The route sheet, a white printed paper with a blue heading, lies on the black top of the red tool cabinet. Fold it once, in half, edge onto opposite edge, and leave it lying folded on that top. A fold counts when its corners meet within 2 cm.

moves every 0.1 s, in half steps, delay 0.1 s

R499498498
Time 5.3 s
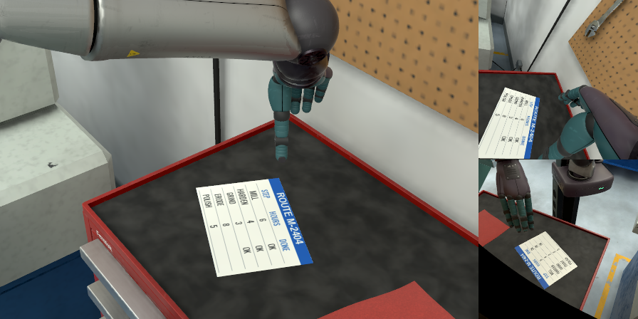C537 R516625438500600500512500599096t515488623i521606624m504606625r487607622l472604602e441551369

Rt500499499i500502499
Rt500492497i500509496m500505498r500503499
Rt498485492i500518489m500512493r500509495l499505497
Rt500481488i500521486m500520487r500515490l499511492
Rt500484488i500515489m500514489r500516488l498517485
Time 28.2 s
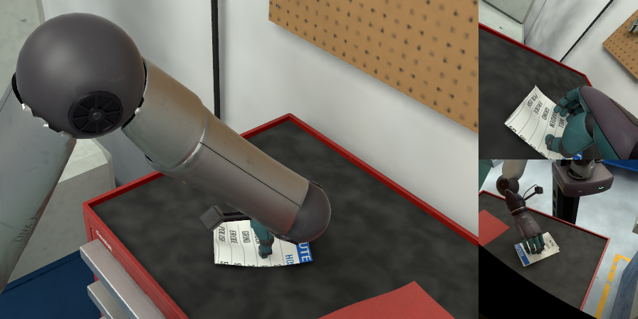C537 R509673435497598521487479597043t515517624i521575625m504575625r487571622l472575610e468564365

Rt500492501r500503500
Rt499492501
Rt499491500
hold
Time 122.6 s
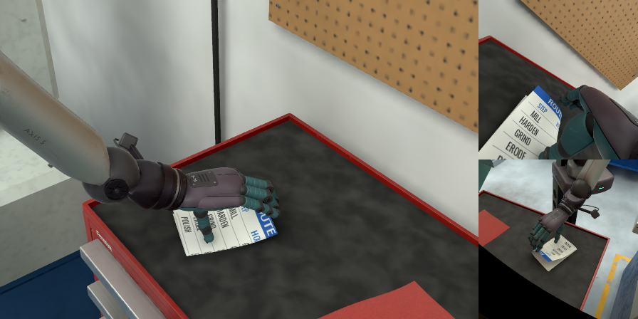C537 R499669440539591514586459530090t515494624i521597627m504599625r488598622l472600604e407563407

R497516497t500505500i500496498m500495500r500496500l500499500
R499518496t501504500i500495498m500495500r500495500l500498501
R499516496t501505500i500500499m500495500r500496500l500497501
R497516495501500496500t501505500i500495500m500495500r500495500l500492503
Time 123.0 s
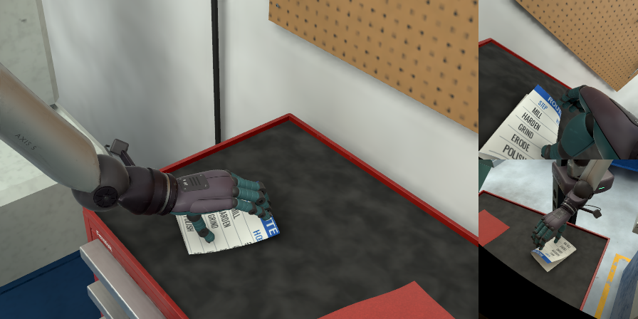C537 R498669440542590515584456530075t514502624i521591625m504594625r488592622l472596606e405564408

R497516497m500495500r500496500
R497514497500500498500t500501500m500495500r500496500l500495501
R497514497t500501500i501500500m500499500r500495500l500495500
R499512498498500500500i501500500r500495500l500496500
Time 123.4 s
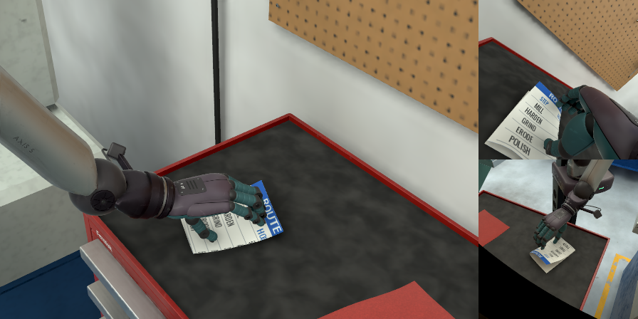C537 R497670440542590515584455530060t514512624i521587625m504587625r488587621l472588609e405564408

Rt501496501i500498500m500498500r500499500l500501500
Rr500502500l500502500
Rt501492501r500502500
Rt501490501i500499500
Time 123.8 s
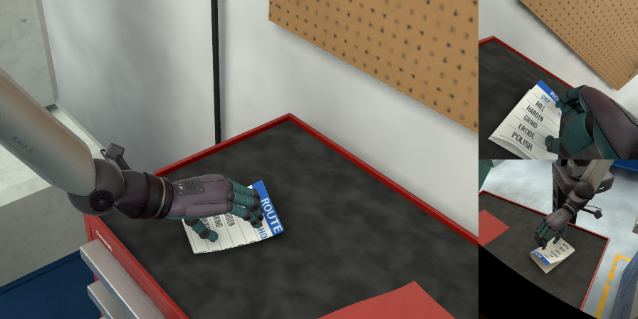C537 R496671439541590514585456530054t514516624i521585625m504585625r488585622l472587609e405564408

Rt501488501
Rt502487500
Rt502486500
Rt502486500
Rt502485500
Rt502484500
Rt502483500
Rt502483499
R504512499499500504500t502480499i500501500m500501500r500502500l500501500
R512510501497502514500t502480499
R520510503494504523500t502476498i500504500m500504500r500504500l500504500
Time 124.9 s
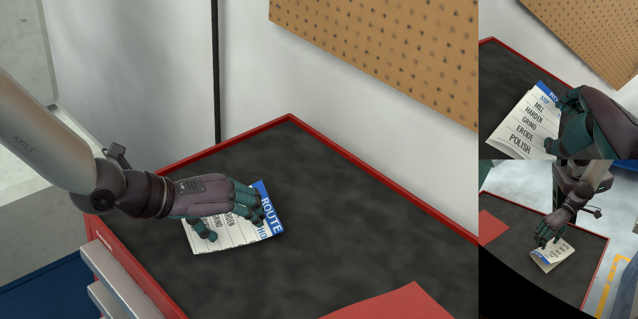C537 R497671439541590514585456530057t515513624i521585625m504585625r488585622l472587609e405564408

R520512503492504527500t502476497
R516516502489502528500t502475496i500505500m500505500r500504500l500504499
R512518501490500526500t502478496
R510518502490500526500t501481496i500504500m500504500r500504500l500503499
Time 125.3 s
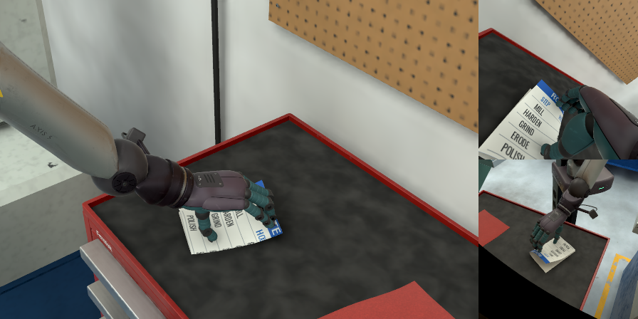C537 R500671440527596510591471530073t516501624i521589626m504589625r488589622l472591608e408562406

R510520502492500525500t499484495i500499500m500499500r500494500l501494501
R510516502492500523500t498494498
R508512500493500519500t499500500
R506508499494500517500
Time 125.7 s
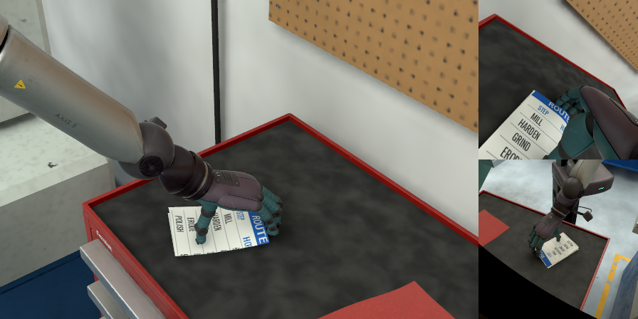C537 R501673441513599505594486531094t516482620i521591626m504591625r488588622l473589609e413562406

R504506499495500513500
R504504499497500512500
R502506499498500510500
Rt500501500i500499500r500499500
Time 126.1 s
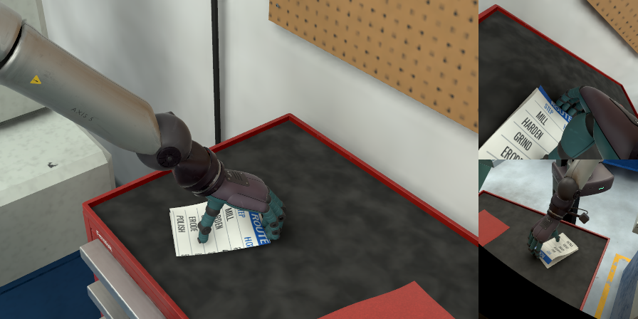C537 R502675441503600501595497531091t516483621i521589626m504589625r488585622l473586609e415563408

Rm500500501
Rl499499500
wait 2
R497506497500500502500
R497506497498500500500
